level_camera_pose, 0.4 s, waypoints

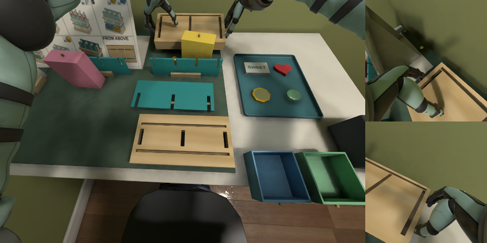R 146 254 471, -39 92 0, 13 5 99, 53, tips 6 8 104, 13 75 105, 3 73 105. L -65 245 478, 35 90 27, 94 -33 -13, 68, tips 13 0 105, 18 -80 105, 3 -80 105. Base. Camera 1126, -1 91 41, 100 1 0
R536564368461592500513505599053t500500500i500500500m500500500 L484561369535590527594467487068t500500500i500500500m500500500 B500500500

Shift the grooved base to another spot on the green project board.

R536552367461592499512506599053t506499501i504497501 L486550369537589526593466487053i500513501m500513500
